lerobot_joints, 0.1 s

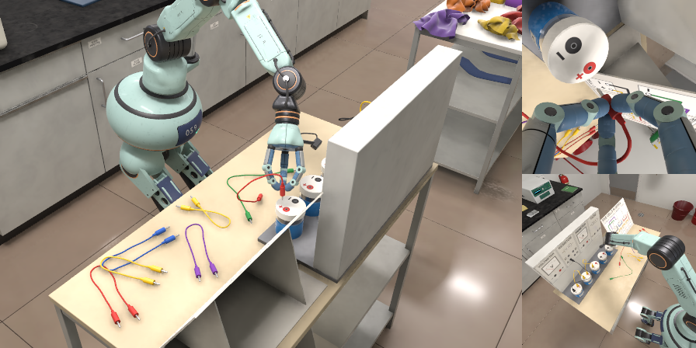R joints 23 32 81 -47 34 79, 577 -379 165, 28 -62 -73, 30 -67 68, 6, tips 0 -9 143, 12 5 144, -12 4 144. Torso joints 205. Base. Camera 1004 -1303 984, -37 70 -61, 88 48 2
{"j1.pos": 23.3, "j2.pos": 32.2, "j3.pos": 80.9, "j4.pos": -47.3, "j5.pos": 33.8, "j6.pos": 78.7, "grip.pos": 4, "thumb_x.pos": 0.0, "thumb_y.pos": -8.6, "thumb_z.pos": 142.8, "index_x.pos": 12.0, "index_y.pos": 4.6, "index_z.pos": 144.1, "middle_x.pos": -11.6, "middle_y.pos": 3.8, "middle_z.pos": 144.2, "t1.pos": 205.0, "forward.pos": 0.0, "left.pos": 0.0, "turn_left.pos": 0.0}

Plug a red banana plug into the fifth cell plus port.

{"j1.pos": 21.9, "j2.pos": 34.5, "j3.pos": 79.6, "j4.pos": -52.4, "j5.pos": 35.1, "j6.pos": 81.2, "grip.pos": 0, "thumb_x.pos": 0.0, "thumb_y.pos": -7.4, "thumb_z.pos": 142.2, "index_x.pos": 4.3, "index_y.pos": 2.8, "index_z.pos": 141.0, "middle_x.pos": -3.5, "middle_y.pos": 2.1, "middle_z.pos": 141.3, "t1.pos": 205.0, "forward.pos": -0.1, "left.pos": 0.0, "turn_left.pos": 0.0}
